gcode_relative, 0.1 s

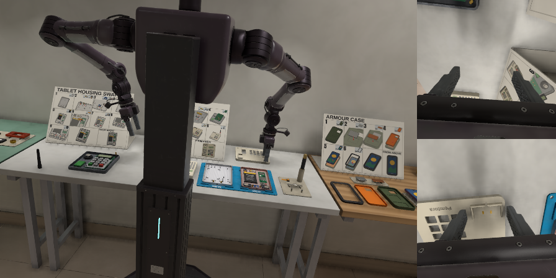R 519 -345 810, 0 0 -100, -100 -10 0, 67. L 320 295 922, 4 -31 -95, 99 11 0, 88. Base. Camera -939 -244 1400, 93 13 -34, 18 -98 9

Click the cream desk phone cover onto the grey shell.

T1 G91 G1 X0.1 Y0.2 Z-0.8
